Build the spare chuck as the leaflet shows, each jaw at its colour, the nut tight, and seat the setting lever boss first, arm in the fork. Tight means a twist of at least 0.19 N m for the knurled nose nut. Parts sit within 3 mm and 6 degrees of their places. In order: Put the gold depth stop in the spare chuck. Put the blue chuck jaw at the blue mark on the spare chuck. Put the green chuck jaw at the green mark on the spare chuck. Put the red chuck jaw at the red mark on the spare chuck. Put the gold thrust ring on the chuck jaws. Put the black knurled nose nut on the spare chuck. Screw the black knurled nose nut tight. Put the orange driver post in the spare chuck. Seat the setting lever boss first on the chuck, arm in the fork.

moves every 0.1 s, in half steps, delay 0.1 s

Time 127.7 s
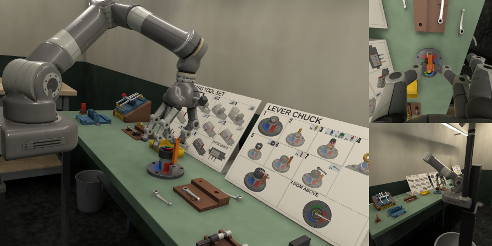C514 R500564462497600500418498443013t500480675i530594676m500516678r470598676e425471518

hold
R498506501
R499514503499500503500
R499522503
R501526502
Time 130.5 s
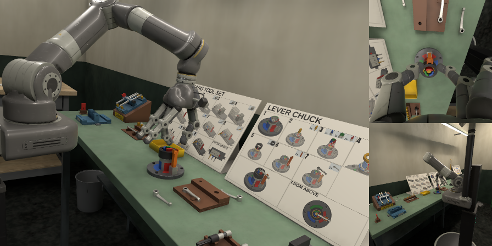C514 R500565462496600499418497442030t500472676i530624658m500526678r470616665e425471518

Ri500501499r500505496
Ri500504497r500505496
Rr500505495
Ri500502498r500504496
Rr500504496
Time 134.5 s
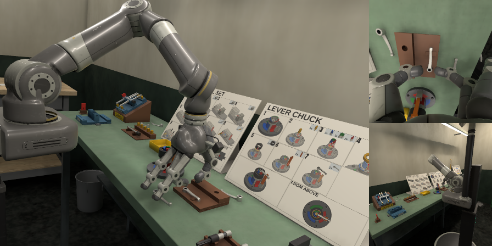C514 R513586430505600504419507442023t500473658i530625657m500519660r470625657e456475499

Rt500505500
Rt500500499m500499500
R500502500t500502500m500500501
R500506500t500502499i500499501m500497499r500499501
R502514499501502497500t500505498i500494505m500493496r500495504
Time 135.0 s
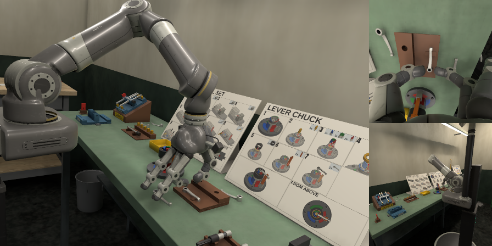C514 R513587430505600504419507442018t500477658i530625657m500518660r470625657e456475499

R503524498t500502500i500500499m500501500r500500499
R502530496500502500500i500501499r500501499
R502526499
R500518500m500502501
hold
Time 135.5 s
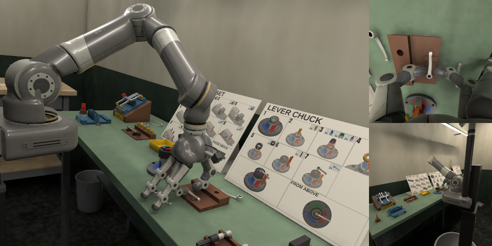C514 R513593429506600504418507443016t500479658i530625657m500518660r470625657e459479499

hold
hold
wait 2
Rt500505500m500495500
hold
Rt500505500m500495500
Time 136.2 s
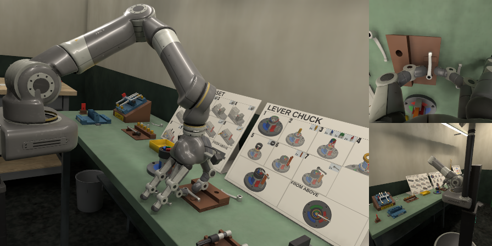C514 R513594429506600504418508443015t500480658i530625657m500518660r470625657e460479499

Rt500504500m500495500
Rt500503500m500495500
Rt500503500m500495500
Rt500499500m500499500
Rt500501499i500498502m500497498r500498502
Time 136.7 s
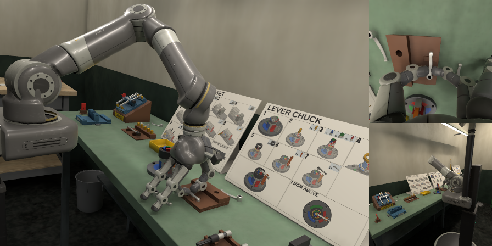C514 R513594429506600504418507443002t500485658i530625657m500511661r470625657e460479499

Rt500502498i500493506m500495496r500493506
Rm500496497
R500498500t500503499i500492506m500495498r500493506
R500494500t500504498i500492506m500495498r500492506
R500486500i500492506m500494497r500492506
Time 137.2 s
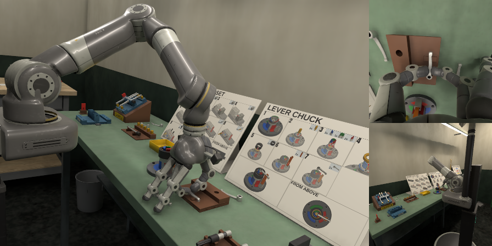C514 R513593429506600504418507443002t500485658i530617664m500510660r470618663e459479499

R500476500t500505498i500492505
R500474500i500492505m500493497r500493505
R499478503i500492505r500493504
R501484502i500492505
Rt500504497i500492504m500493496r500497502
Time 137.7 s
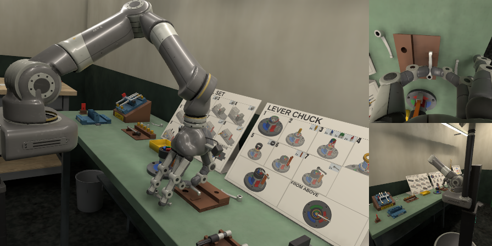C514 R513588430506600504418508443001t500486658i530605671m500510661r470606671e457476499

Rr500495503
hold
Ri500496502r500498501
Rr500499500
hold
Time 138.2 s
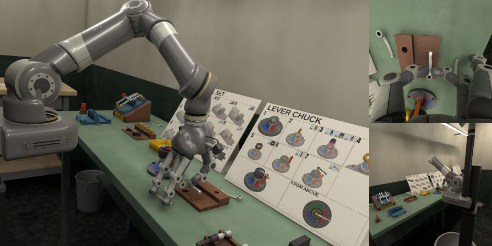C514 R513587429506600504418507443001t500485658i530597675m500510660r470601674e457476498

Rr500498501
Rr500497501
R498496501
R496488500
R485476507r500496501
R473466517
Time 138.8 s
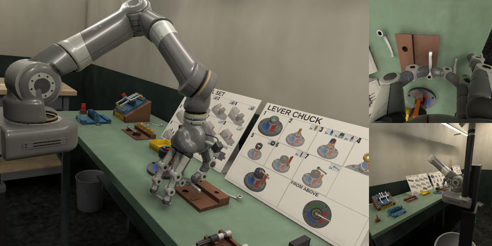C514 R513585429506600504418507443001t500485658i530595676m500510660r470597675e456475499

R456458532
R445454551498500501500
R444454568e407478555
R449456584498500501500e398488559
R461460593498500501500
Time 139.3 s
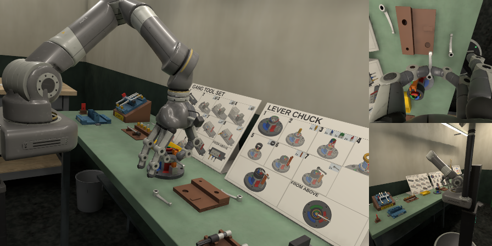C514 R500573443507600503418508443001t500485658i530595677m500510660r470594676e437467507

R476468593
R494482584498498504500
R507496568
R511508547
R508514524
